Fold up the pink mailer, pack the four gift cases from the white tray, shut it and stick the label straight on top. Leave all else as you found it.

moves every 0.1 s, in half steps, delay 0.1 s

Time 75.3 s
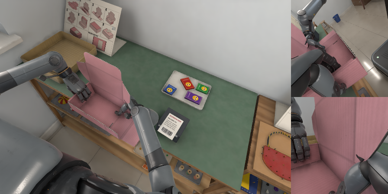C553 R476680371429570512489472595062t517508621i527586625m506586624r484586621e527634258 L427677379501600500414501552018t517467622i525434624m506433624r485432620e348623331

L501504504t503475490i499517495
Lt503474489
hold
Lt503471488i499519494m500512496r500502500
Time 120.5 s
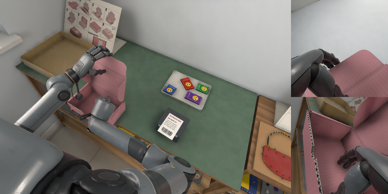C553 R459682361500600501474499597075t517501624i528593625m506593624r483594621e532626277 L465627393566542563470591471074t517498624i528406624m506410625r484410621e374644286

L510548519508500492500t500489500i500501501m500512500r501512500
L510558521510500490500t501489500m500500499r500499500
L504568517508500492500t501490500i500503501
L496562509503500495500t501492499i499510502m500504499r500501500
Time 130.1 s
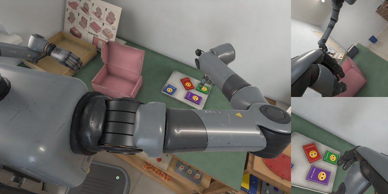C553 R584645386482596481567526570067t517505623i527588624m506588625r484589621e569572289 L419659413560580494429556543010t517466624i525440624m506440624r486440621e341589365

R496524507505494497500t500501500
R493548513510488492500i500499500m500499500r500499500
R491564512513482488500
R491572514515480487500t500502500i500498500r500499500
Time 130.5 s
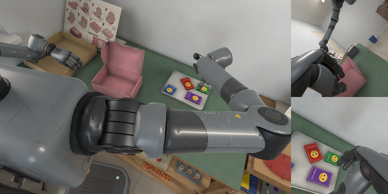C553 R583650388485598484564522574066t517505623i527588624m506588625r484588621e568574289 L419659414560580494429556543010t517466624i525440624m506440624r486440621e341589364

R489574514517478487500t500501500i500499500r500499500
R487570512517478487500t500501500m500499500
R490558510515482489500
R490546506512488492500
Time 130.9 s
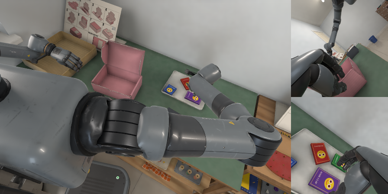C553 R581666391496600494553507585064t517506623i527587624m506587625r484587621e567584288 L419659413560580494429556543010t517466624i525440624m506440624r486440621e341589364

R495526503507494495500
hold
hold
hold
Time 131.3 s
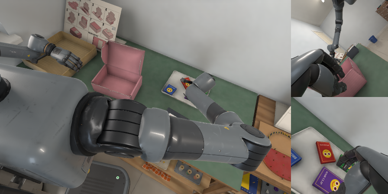C553 R580672393500600500548500588064t517506623i527587624m506587625r484587621e566590287 L419659413560580494429556543010t517466624i525440624m506440624r486440621e341589364

R502520500
R505542503
R503544503
R503534503
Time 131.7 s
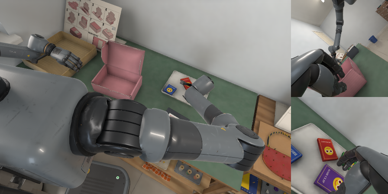C553 R581678393500600500548500588064t517506623i527587624m506587625r484587621e565593288 L419659413560580494429556543010t517466624i525440624m506440624r486440621e341589364

R500526500500502500500
R498520500
R498514498
Rt500504500i500496500m500497500r500497500
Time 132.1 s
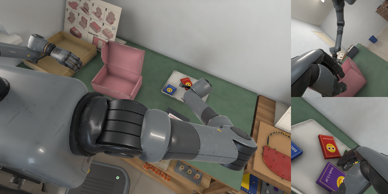C553 R581681393500600500549500587063t517506623i527587624m506586624r484587621e564598289 L419659413560580494429556543010t517466624i525440624m506440624r486440621e341589364

Rt500506500i499494500m500495500r500495500
Rt500509500i499492500m500492500r501493500
Rt500514500i499488500m500488500r501489500
R499512496r501494500
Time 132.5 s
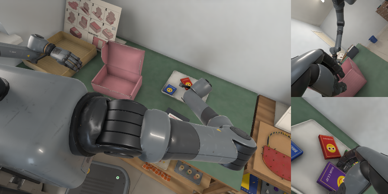C553 R581681394500600500549500587056t516509623i527582624m506581624r484581621e564598289 L419659413560580494429556543010t517466624i525440624m506440624r486440621e341589364

R501504496t501505500i500499500m500501500r500496500
R500494498t501513499i500497499m500500499
R502476498t502521497i499492499m500497499
R502458500t501522497i499490499m500495499r500497499e511464496
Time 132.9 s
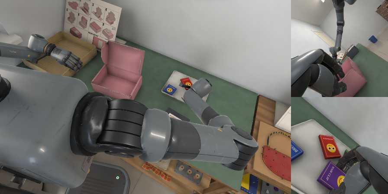C553 R581681393500600500549500587051t517512623i527579624m506579624r485578621e564597289 L419659413560580494429556543010t517466624i525440624m506440624r486440621e341590364

R500450500t501522497i499487499m500492499
R498452500
R500470500i499487498
Rt501522497
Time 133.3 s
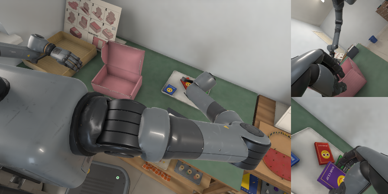C553 R581670393500600500549500587049t517513623i526578625m506578624r485578621e566590288 L419659413560580494429556543010t517466624i525440624m506440624r486440621e341589364

R500500500
hold
R494498499
R468490497502500500500
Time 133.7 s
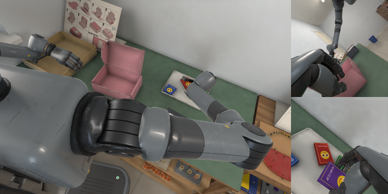C553 R581670393500600500549500587049t516512623i526578625m506578624r485578621e567589288 L419659413560580494429556543010t517466624i525440624m506440624r486440621e341589364

R438484495
R410478492502500500500
R393472493504500501500
R383470491e499504496
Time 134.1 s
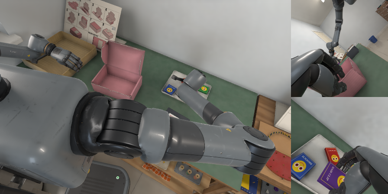C553 R563666391500600502549498587049t516512623i526578625m506578624r485578621e566589284 L419659413560580494429556543010t517466624i525440624m506440624r486440621e341589364

R379470490502500498500e498512502
R375470489503500497500e494526509
R375470489e490538518
R375472493501498496500e485552531
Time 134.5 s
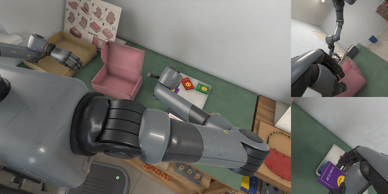C553 R539660389502600504549496587049t516512623i526578625m506578624r485578621e566592285 L419659413560580494429556543010t517466624i525440624m506440624r486440621e341589364

R372474496501498496500e476564546
R372476503501498496500e466572560
R373478509501496494500e457572576
R373482519501496496500e446568588
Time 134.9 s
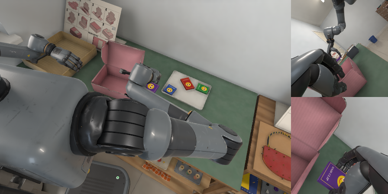C553 R512654388505600506548493588049t516512623i526578625m506578624r485578621e560605294 L419659413559580494429556543010t517466624i525440624m506440624r486440621e341589364

R375486530500494498500e434560596
R380496543500492500500e425548598
R388504553498492502500e422534593
R394514563497492503500e422522585
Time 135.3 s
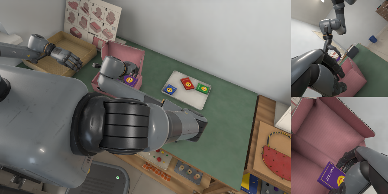C553 R485652395507600506544492589049t516512623i526578625m506578624r485578621e546618315 L419659413559580494429556543010t517466624i525440624m506440624r486440621e341590364

R406524565496490507500e427512570
R424534555494490509500e442508551
R446542541492490508500e456504531
R470550524e475506513
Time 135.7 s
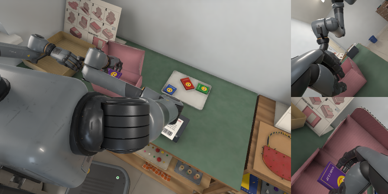C553 R465658408502600502538498593049t516512623i526578625m506578624r485578621e530622331 L419659413560580494429556543010t517466624i525440624m506440624r486440621e341590364

R487558512499496504500
R499566504
R502570498
R503566497
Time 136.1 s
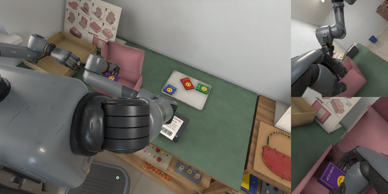C553 R462671410500600500535500593049t516512623i526578625m506578624r485578621e525624332 L419659413560580494429556543010t517466624i525440624m506440624r486440621e341590364

R500556498
R500540500
R500524500
R502512498
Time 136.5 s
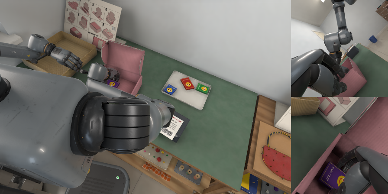C553 R462682411500600500536500593049t516512623i526578625m506578624r485577621e523627329 L419659413560580494429556543010t517466624i525440624m506440624r486440621e341589364

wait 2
Rt501518498i500492499m500495499r500498500
Rt500506500i500497500m500498500r500499500
Rt500499500i500501500m500501500r500501500
Rt500499500i500501500m500501500r500501500
Rt500498500i500502500m500502500r500502500
Rt500498500i500502500m500503500r500503500
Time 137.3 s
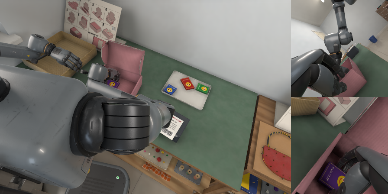C553 R462682411500600500536500593052t516511623i527580625m506579624r485579621e523627329 L419659413560580494429556543010t517466624i525440624m506440624r486440621e341590364

Rt500494500i501506500m500507500r499507500
Rt501493500i501508500m500509500r499507500
Rt501492500i501507500m500508500
Ri500502500m500506500
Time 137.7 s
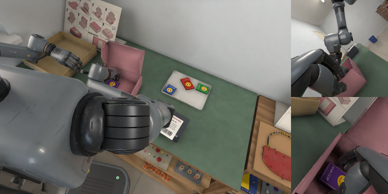C553 R462682411500600500536500593062t516509623i527588625m506587624r484586621e523627329 L419659413560580494429556543010t517466624i525440624m506440624r486440621e341590364

R501506496t501492500i500501500m500505500r500502500
R501494496t501491500i500501500m500506501r500503500e505494505
R500474498
R502442502t500501500m500500501
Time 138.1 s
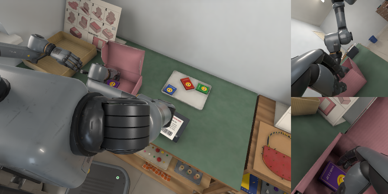C553 R462681410500600500536500593074t517500624i527589625m506593625r484589621e524626329 L419659413560580494429556543010t517466624i525440624m506440624r486440621e341590364

R500420500m500497500
R500422500t500504500m500496500
R502436498e507484514
R510450490500504500500e513486505
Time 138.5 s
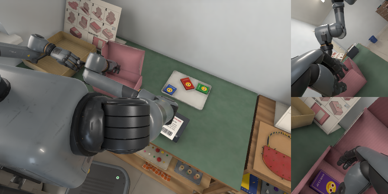C553 R463664410500600500535500594070t517503623i527589625m506590625r484589621e526623332 L419659413560580494429556543010t517466624i525440624m506440624r486440621e341589364

R524460477500508500500
R542466458502514500500
R556466443502518502500
R574466432502522502500
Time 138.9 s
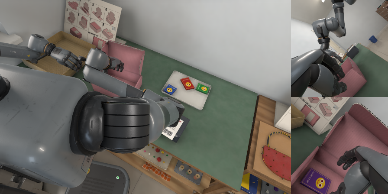C553 R471655402499600502544499590070t517503623i527589625m506590625r484589621e533623326 L419659413560580494429556543010t517466624i525440624m506440624r486440621e341589364

R593466430502526502500e561494429
R607476442502530502500e564486424
R619490454500530502500e558480421
R624506476498526502500e551476425
